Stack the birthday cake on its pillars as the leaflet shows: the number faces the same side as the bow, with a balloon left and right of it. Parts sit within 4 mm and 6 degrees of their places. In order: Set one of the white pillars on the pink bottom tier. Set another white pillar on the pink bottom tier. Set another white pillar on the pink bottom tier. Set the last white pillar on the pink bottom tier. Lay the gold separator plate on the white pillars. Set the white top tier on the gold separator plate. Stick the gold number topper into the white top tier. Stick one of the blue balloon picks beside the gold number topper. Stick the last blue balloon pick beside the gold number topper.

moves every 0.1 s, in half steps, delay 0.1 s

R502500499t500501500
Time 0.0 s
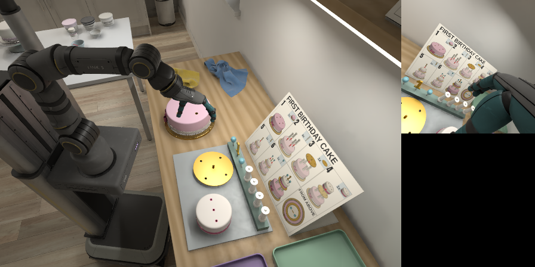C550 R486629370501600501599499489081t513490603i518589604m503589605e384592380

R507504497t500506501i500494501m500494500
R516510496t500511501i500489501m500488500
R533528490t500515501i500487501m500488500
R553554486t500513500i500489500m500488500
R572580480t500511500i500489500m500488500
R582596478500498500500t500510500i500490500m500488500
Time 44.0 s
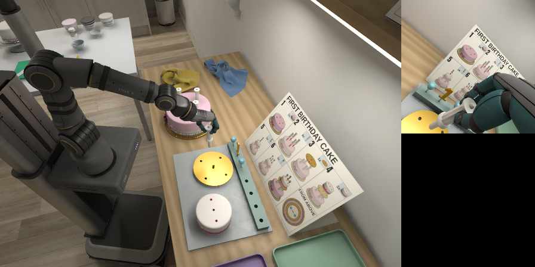C550 R493666390510599502599490507010t513528604i517552605m503549605e393593380

R431488618501486502500
R429494619501486502500
R427502615501486502500e448508531
R426506614501488502500
R426512612501490502500
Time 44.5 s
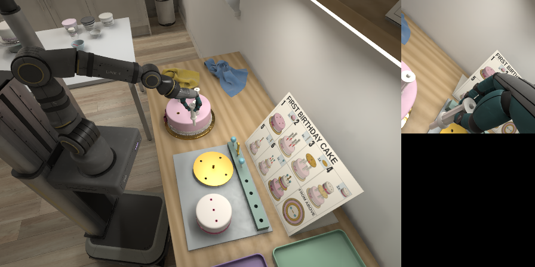C550 R480664413509600503598490516010t513528604i517552605m503549605e381593386

R426516607501492502500
R432520596
R441522581
R457522562
R472520542
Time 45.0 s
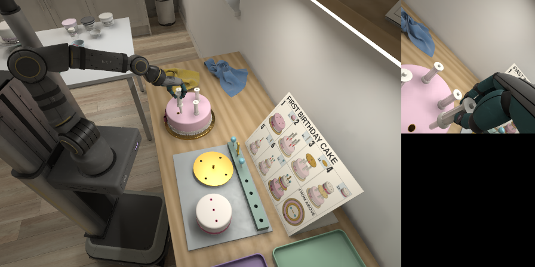C550 R464668437509600503597491521009t513528604i517552605m503548605e372596393

R485512521
Rt499507498i500494499m501498500
hold
Ri500494498
hold
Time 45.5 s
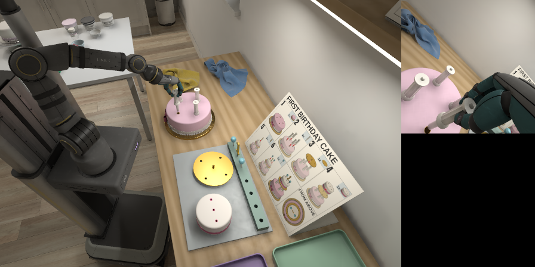C550 R461670441509600503597491521010t513528605i518552606m503549606e370597396

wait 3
R503500497
hold
Rt501508497
R503498497
hold
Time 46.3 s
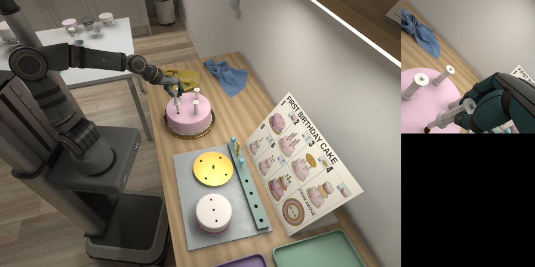C550 R462670441508600503597491521010t512528604i518552605m503549606e371597396

hold
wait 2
Re506496493
Re510494487
R499504498497500497500
R497508499493500494500
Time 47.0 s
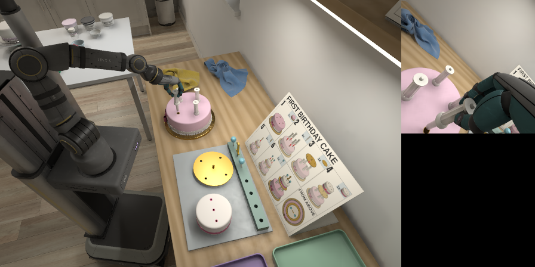C550 R462670441508600503597491521010t512528604i518552605m503549606e372596395

R497516497491500495500t502508498m500497498
R499522498
R501530497
R501538497
R501544497
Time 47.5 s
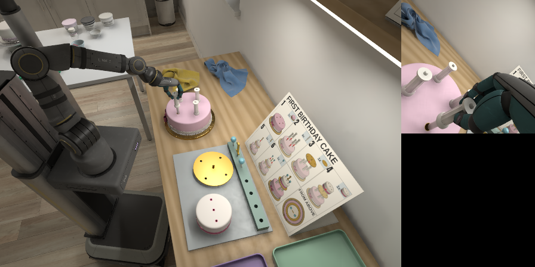C550 R461674440511599499597490521010t514528604i518552605m503548605e371597397

R501548497
R501544497
R502538499e512504519
R501526497e511502511
hold
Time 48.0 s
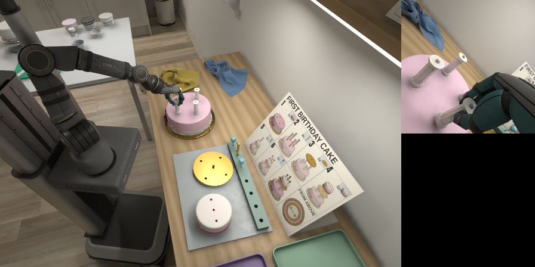C550 R461682440511599499597490521010t514528604i518552605m503548605e373599402

hold
hold
R502498499t500507498m500499499
Rt500503499i500498499m500499500
Rt500499500i500501500m500501500
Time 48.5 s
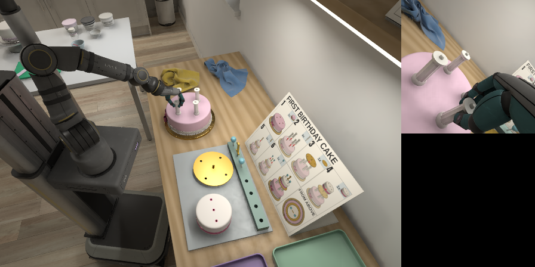C550 R461685440511599499597490522010t514528604i518552605m503549605e374598403

R501498497t500499500i500501500
R501496497t500498500i500502500m500502500
R501492497t500498500i500502500m500502500
R501478497t500496500i500504500m500504500
R501462497t500491500i500509500m500512500
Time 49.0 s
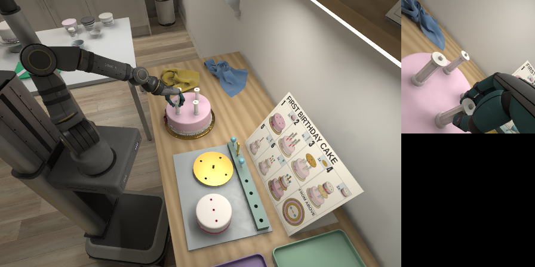C550 R461684440511599499597490521015t513525604i518555605m503551605e374598402

R501456497t500491500m500512500
R504456494500498500500
R516462482500496500500
R534466466501492502500
R559468445500488504500
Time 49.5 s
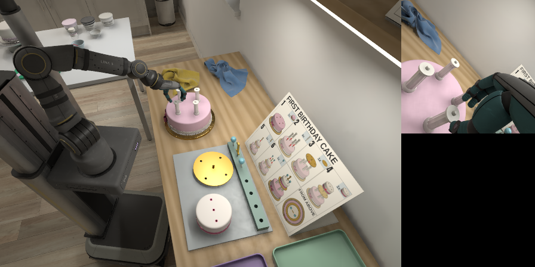C550 R462676439511599500597489523035t513516604i518563605m503563605e373597397

R581468429500482506500
R600472423499478507500
R610478425499474507500
R610490432499474507500
R601506436500474506500
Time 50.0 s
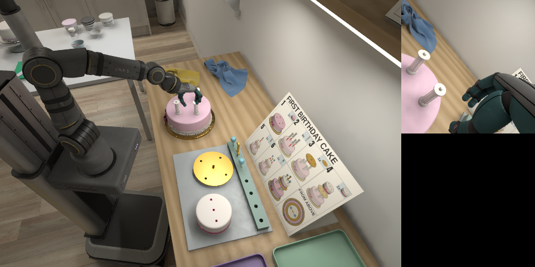C550 R480669425506600501593494537035t513515604i518563605m503563605e388593384

R584530432500472506500
R570552425500472506500
R552570413499470507500
R537580404499470507500
R524586398500468506500
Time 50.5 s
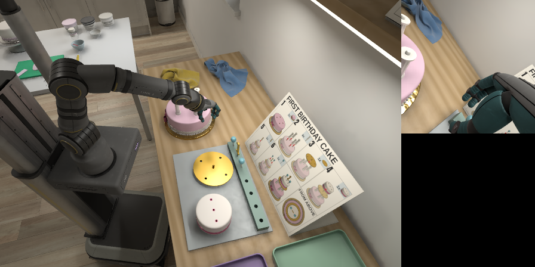C550 R496678409500600501584500555035t513515604i518563605m503563605e408596374

R519586396500470506500e559550403
R513586397501470508500
R511582398500474506500
R509574407500478506500
R506564422500482504500
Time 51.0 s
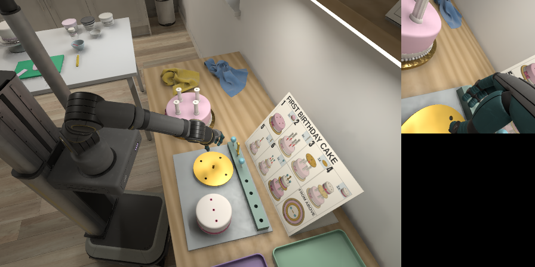C550 R499696387494600501570503571035t513515604i518563605m503563605e420607355

R504550442499488503500
R501538461499492503500
R501522478
hold
hold
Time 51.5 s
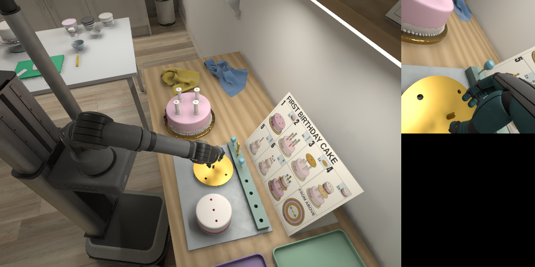C550 R499705376492600500564505577035t513515604i518563605m503563605e424615346

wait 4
R498500501
hold
hold
hold
R500498500
Rt499497501i499504501m500497498
Rt499489501i497512501m501485490
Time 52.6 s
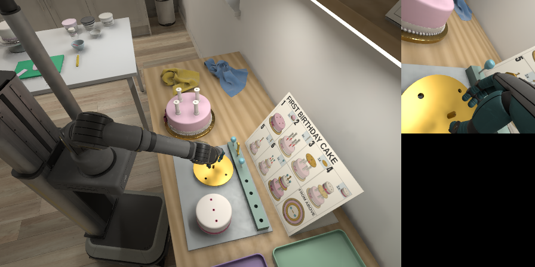C550 R499706376492600500564505576035t513515604i518563605m503563605e424615346

Rt500481500i496520500m501475473
R500500500t500478499i496520498m502479465
Rt500484498i497513497m501488472
Rt500491498m501499486
Rm500499493
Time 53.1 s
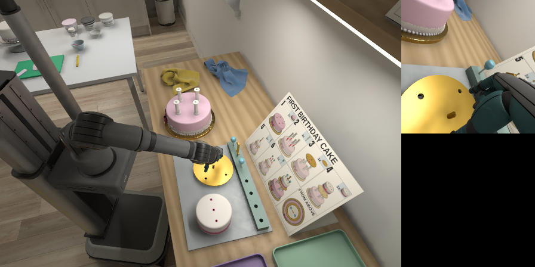C550 R499706377492600500564505576058t512491604i513587605m505537568e424615346

Ri500503499m500500496
hold
hold
hold
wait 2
R500516500t500510501i500494501
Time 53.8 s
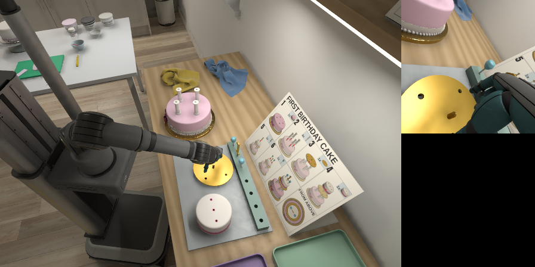C550 R499706377492600500564505576061t513489603i513588604m505537563e424615346

R500530500t500516501i500489501
R500540500t500515501i500488501
R500536500t500513500i500491499
R500522500t500513500i500491499
Rt500513500i500489500
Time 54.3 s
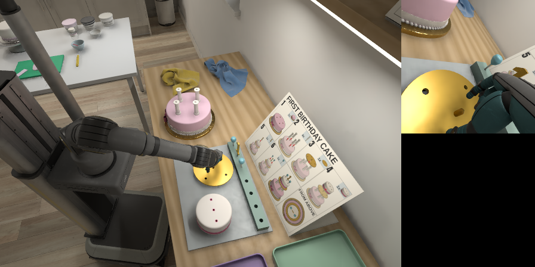C550 R499712377492600500564505577035t513508605i513573605m505537563e426618345

R501502497t500510500i500488500
Rt500499500i500498500
Rt500504499i500494499m500500498
R500500500t500502500i500496500m500500499
Rt500501500i500497500
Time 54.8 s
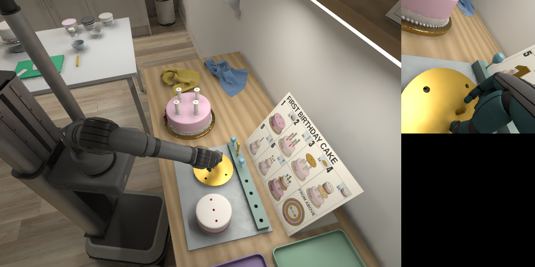C550 R499712376492600500564505576019t513518604i513562605m505537562e426619345

Rt500505499i500494499m500500499
Rt500501500i500499500m500500501
Rt500504499i500496499m500500499
R500502500t500502501i500498501m500500501
R500504500t500503501i500497501
Rt500503501i500497501
Rt500505500i500494500
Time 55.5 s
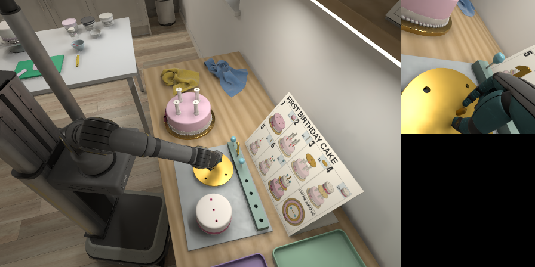C550 R499713377492600500564505576011t513523605i513556606m505537562e427619345

Rt500506500i500493500
Rt499506500i500493500
Rt500505500i501493500
Rt500506500i501494500
Rt500503499
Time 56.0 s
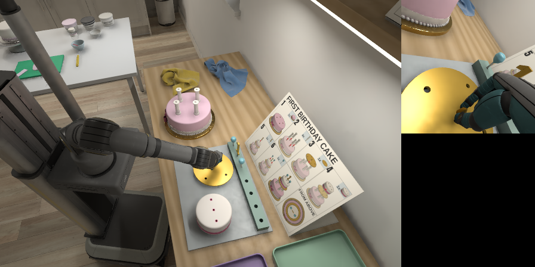C550 R499713377492600500564505576001t513529605i513549606m505537562e427619345

Rt500506498i501492497m500500499
Rt501510496i501490496m500500497
R499494498
R499482498t501511496i501493497m500500497
R498464501i501494497m500500497
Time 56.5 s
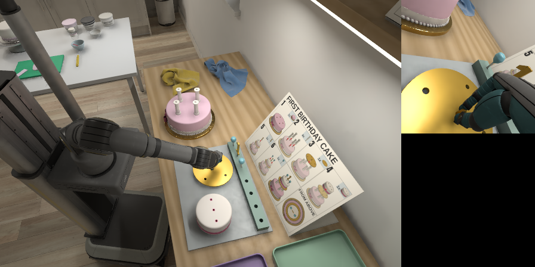C550 R499713377492600500564505576000t512528605i514545606m505537560e427619345

R498446505
R494426518499504498500
R488406538499506498500t502511497i501495498m500500497
R479396559501510497500
R476394576501510497500
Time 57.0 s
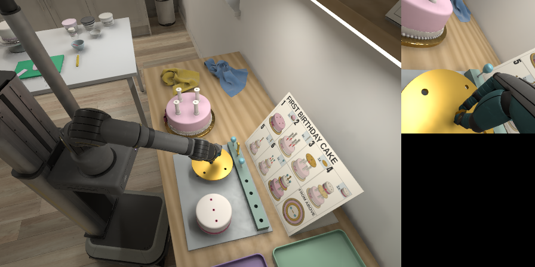C550 R498701379493600500566505575000t512528605i514544606m505537556e422612348

R471398586501512497500i501495498m500501498
R472404592501514497500
R470410598501514497500
R468418603501514497500
R464428611500514496500
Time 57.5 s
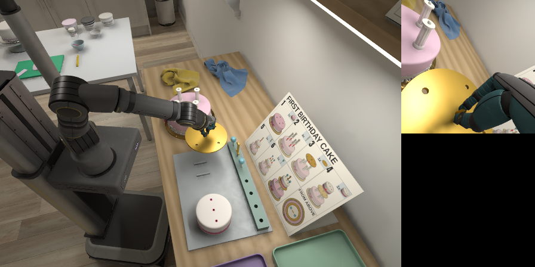C550 R493680397495600501572503569000t513528605i514544606m505538553e410599363

R460440615500514496500
R455454619500514496500
R449468621501514497500
R446484623501512497500
R445498621501512497500
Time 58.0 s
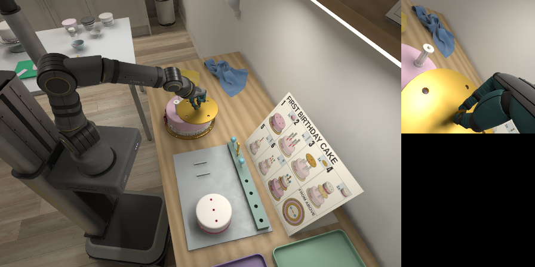C550 R485668422498600501579501561000t513528605i514544606m505538553e399594378

R448510613
R455516599502506499500
R465520576502504499500
R474520552
R485516530
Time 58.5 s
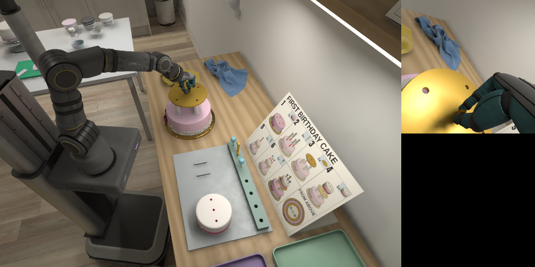C550 R475670446499600501583500556000t513528605i514544606m505538553e401594382

R493510514
hold
R500500500
Rt503512497i501495498
hold
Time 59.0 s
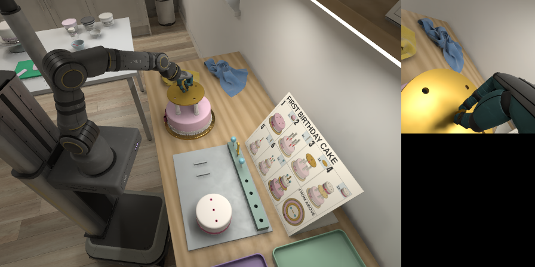C550 R473672450500600501583500556000t513528605i514544606m505538553e402595383

hold
hold
R501498497
R502498495
hold
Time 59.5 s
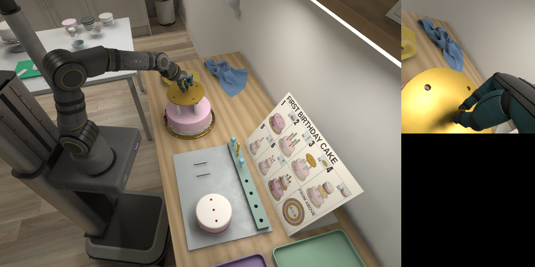C550 R473672450500600502583499556000t514528605i514544606m505538553e403595383

hold
hold
R502500499500496500500
R502502499499492498500
R504502498499490498500
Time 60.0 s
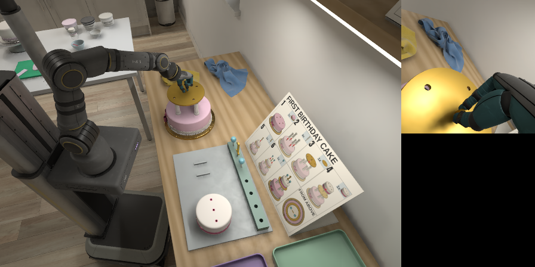C550 R473672450500600501582499557000t514528605i514544606m505538553e403595382

R504502498499490498500
R504504498499490498500
R504506498499490498500
R502508499
R502508499
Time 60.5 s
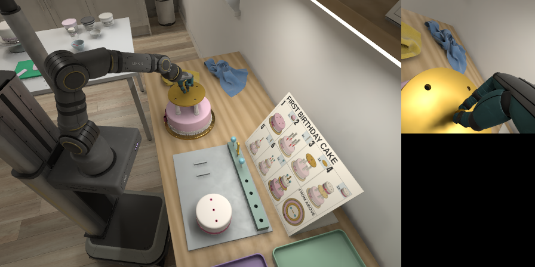C550 R474674449501600501578499563000t514528605i514545606m505538553e404595382

R501508497
R501508497
R501506497
R501506497
hold
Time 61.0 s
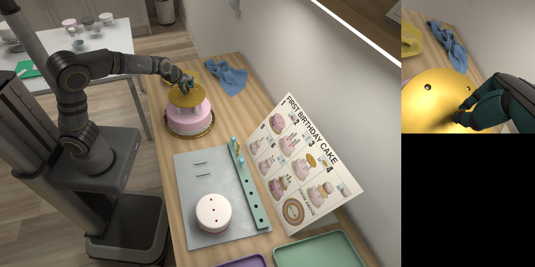C550 R474676449501600501577499563000t514528605i514545606m505538553e405595382

hold
Rt500512496i500495498
hold
hold
Rt501506498i501498499
R500496500t501500500i501500500
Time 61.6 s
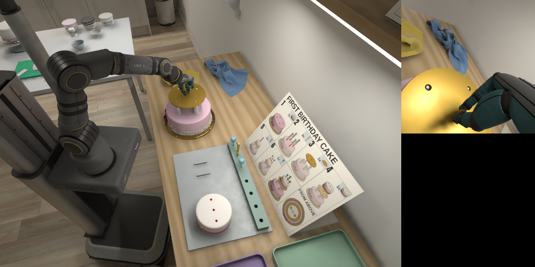C550 R474676449501600501578499563000t513529605i514545606m505538553e405595382

R500494500t500499500i500501500
Rt500499500i499502501
R501492497t500499500i499504501
R501488497t500498500
R501478497t500494499i499510499m500499503
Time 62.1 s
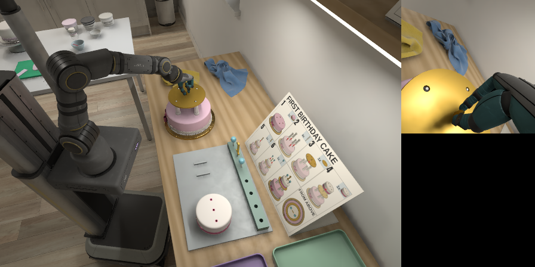C550 R474675450501600501577499563005t514525606i514547607m505538553e405595382

R500470496t499490499i499513499m500499506
R503468488502504504500t499486499i499517499m500499503
R506474474505510507500t500484499i500518499m500500505
R512484441511522511500t500483500i500518500m500500504
R517490408518534516500t500482500i500518500m500500504
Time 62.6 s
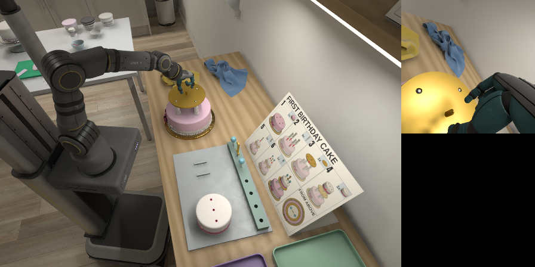C550 R474670448500600502579499562027t513511605i513565606m505537558e402594381

R518496377523548523500i500513500
R517498365527556528500t500495499m500500501
R513500362530562531500
R508500366532566530500
R506502370532568530500
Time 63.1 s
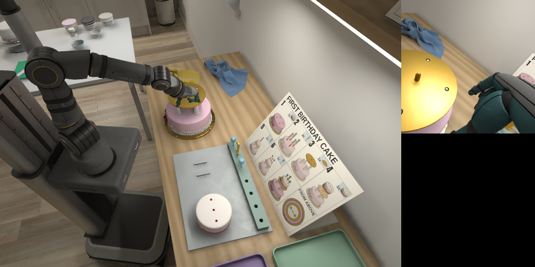C550 R476669423487596523596506528052t513495604i513584606m505536562e390593384

R503504373532568530500
R498506377532568530500
R495506380531570528500
R492506384530570529500
R491506387529570527500
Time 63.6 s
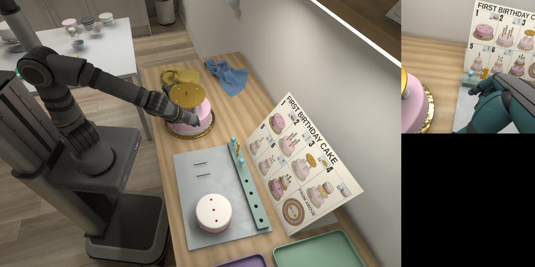C550 R476669399487584553595526482052t513495604i513584606m505537562e387593385

R487508388529568527500
R484508391529570527500
R483508392529570527500
R483508394528570525500
R482508395528570525500
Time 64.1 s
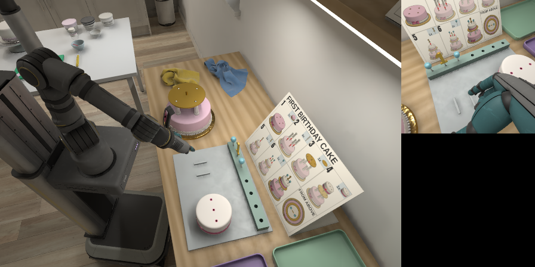C550 R473670377505569573569550447052t513495604i513584606m505537562e388593383

R481508393527570523500
R479510394527572523500
R479512394527572523500
R482514395527572523500
R485516393526572521500
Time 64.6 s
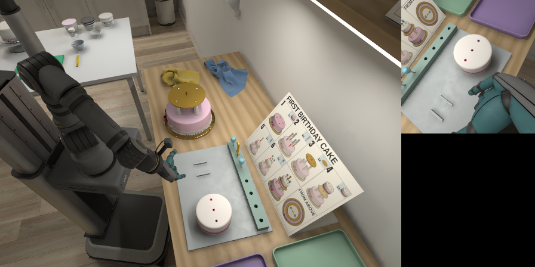C550 R471671355535556575526571435052t513495604i513584606m505537562e390593378

R492522393526572520500
R500530393524572520500
R515542402524572520500e528516427
R531554413523570518500
R547574430522568517500
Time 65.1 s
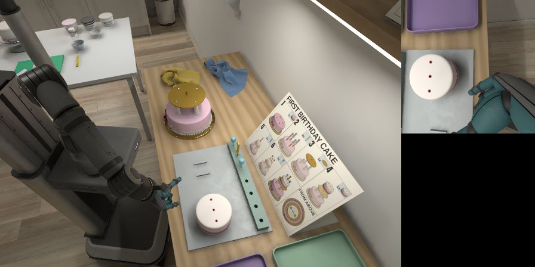C550 R472677332563550559483584448052t513495604i513584606m505537562e395594367

R558588447521566515500
R557596470519560514500
R547590487514550512500
R532574499509536507500
R521554504506524504500
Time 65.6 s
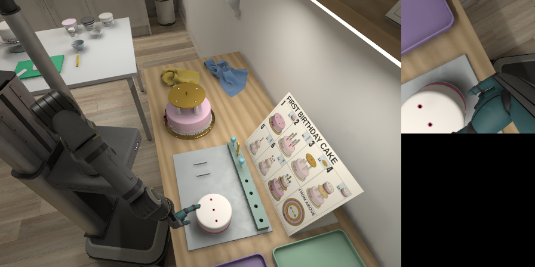C550 R482693321578550538458587473052t513495604i513584606m505537562e405601351

R510532504503514503500
hold
hold
hold
hold
hold
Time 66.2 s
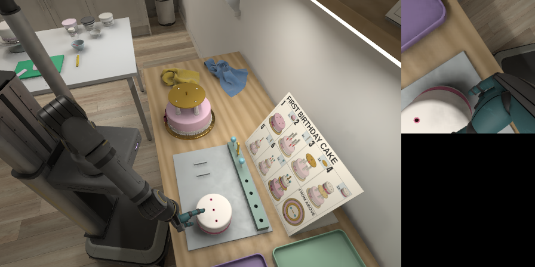C550 R485700322581550530454586480052t513495604i513584606m505537562e409604348

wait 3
R508512503
R514522507
R522528510
R526522511501500497500
R526514511500502496500
R526506511502502495500
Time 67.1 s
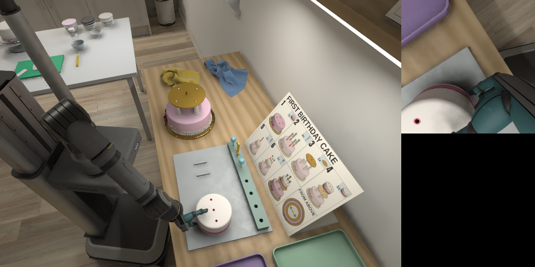C550 R488704323581550530454586480052t513495604i513584606m505537562e411606347

R529502512502500495500
R529500512502500495500
R526500511502500495500
R521500508501500493500i500499499
R513500505503500492500
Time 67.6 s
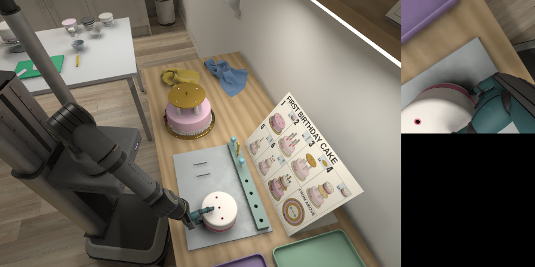C550 R494705325583547530457588481052t513495604i513584605m505537562e414608346

R503500501504500490500
R495502498504500490500
R491504495505500491500
R492504497502500495500i500501501
hold
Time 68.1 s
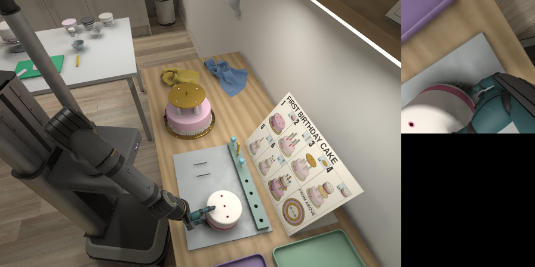C550 R494705325586541531463591483052t513495604i513583605m505537562e412609343

hold
hold
hold
R499502498503500497500
R499504498503500492500
R499504498504500490500
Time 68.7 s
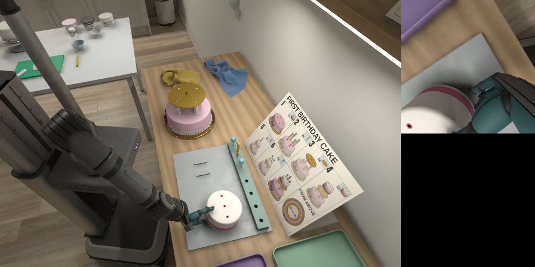C550 R494705325586539532464592484052t513495604i513584605m505537562e411609342

R500504500503500488500
R502504499505500487500
R502504499506500489500
R507504501504500490500i500501499
R512502503505500491500i500502499
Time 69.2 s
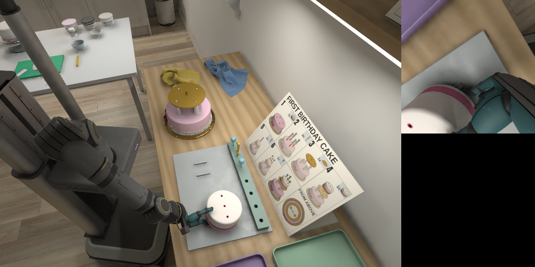C550 R494705325589531533472595487051t513495604i513582606m505537562e407612337

R518500506i500503498
R518500506
R513500505499500498500i500503499
hold
Ri500503500
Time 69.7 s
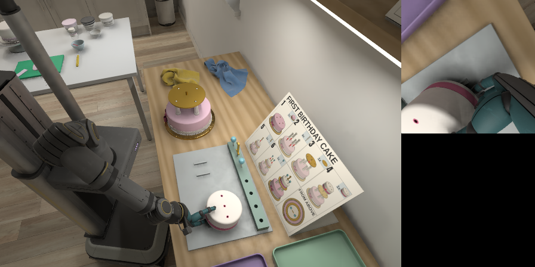C550 R496705326590527533476596489052t513495604i513582605m505537562e407614335

hold
Ri501504500
hold
Rt499507501i500501500
Rt500507500i500502499
